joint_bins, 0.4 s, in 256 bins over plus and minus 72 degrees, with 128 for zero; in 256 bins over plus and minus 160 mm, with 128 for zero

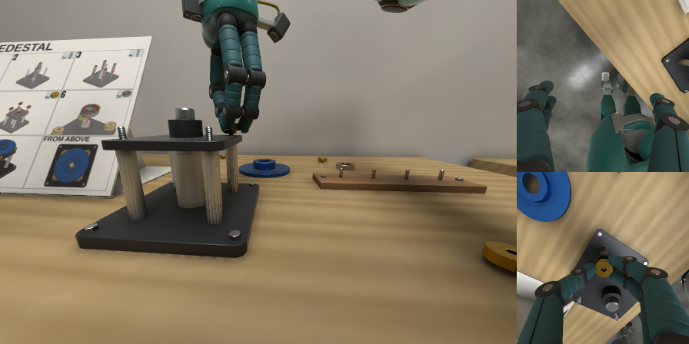R joints 123 81 -76 130 -67 89 87, 371 -184 110, 0 0 -100, -99 17 0, 16, tips 0 -18 145, 12 15 146, -12 16 146. L joints 120 72 -54 129 -58 102 1, 331 149 179, 0 0 -100, 0 -100 0, 126, tips 0 75 145, 12 -74 147, -12 -74 147. Torso joints 405. Base. Camera 170 -61 101, 74 -62 -26, -65 -76 0

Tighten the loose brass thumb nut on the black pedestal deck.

136 129 119 129 129 125 217 3 128 128 128 128 128 128 128 128 128 129 128 128 128 128 128 128 255 128 128 128 128 128 128 128 128 128 127 128 128 128
